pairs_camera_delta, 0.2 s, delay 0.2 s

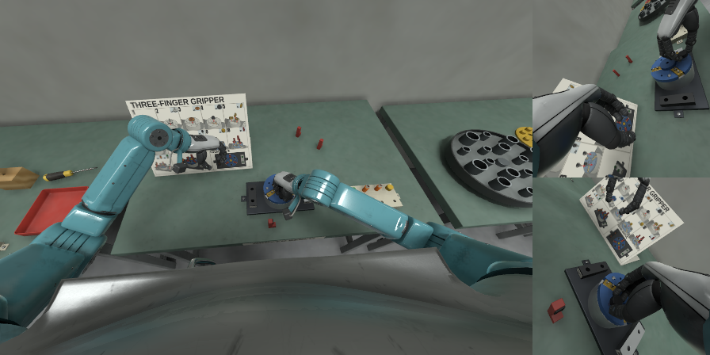R 56 59 609, 0 54 84, -50 -73 46, 15, tips 15 31 124, 24 62 125, 6 61 125. L -173 -50 596, 0 53 85, -71 60 -37, 30, tips 15 -24 124, 24 -70 125, 6 -69 125. Base. Camera 651, 0 -53 -85

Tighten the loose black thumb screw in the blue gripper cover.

R: position x=-1 y=-1 z=+0 rotation rx=+0.2 ry=+12.3 rz=+19.3 grip=-14 thumb thumb_x=+2 thumb_y=+7 thumb_z=-2 index index_x=-1 index_y=-2 index_z=-1 middle middle_x=+0 middle_y=-2 middle_z=-1 | L: position x=+0 y=+0 z=+0 thumb thumb_x=+0 thumb_y=+0 thumb_z=+0 index index_x=+0 index_y=+0 index_z=+0 middle middle_x=+0 middle_y=-1 middle_z=+0 | base forward=+0 left=+0 turn_left=+0.0
